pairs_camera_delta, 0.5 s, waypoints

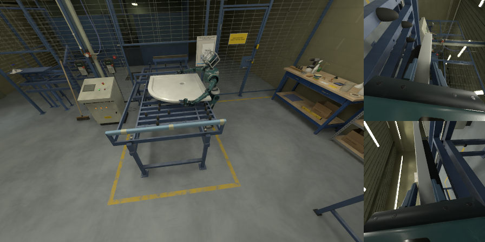R -150 -983 2590, -78 50 -37, 0 58 81, 36. L -31 -286 1799, -90 -19 39, -3 -87 -49, 35. Base. Camera 2012, -3 -74 -67

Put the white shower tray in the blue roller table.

R: position x=+2 y=-30 z=-28 rotation rx=-3.1 ry=-2.6 rz=+3.3 grip=-36 | L: position x=+3 y=-29 z=-25 rotation rx=+2.2 ry=-3.4 rz=+3.1 grip=-35 | base forward=+11 left=-3 turn_left=+0.0
